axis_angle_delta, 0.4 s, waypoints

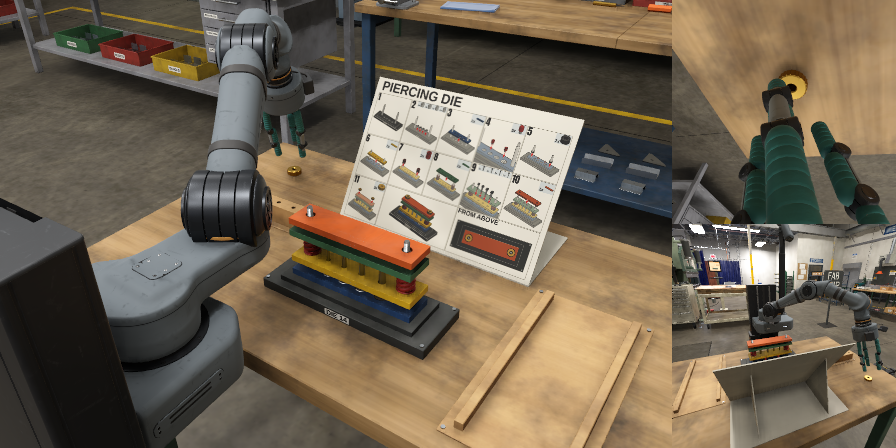R 723 293 80, 32 15 -93, -86 -37 -35, 51. Base. Camera -294 -560 686, 69 50 -53, 57 -82 -3

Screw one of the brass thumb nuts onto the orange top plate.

position: 1.6 0.8 -5.5
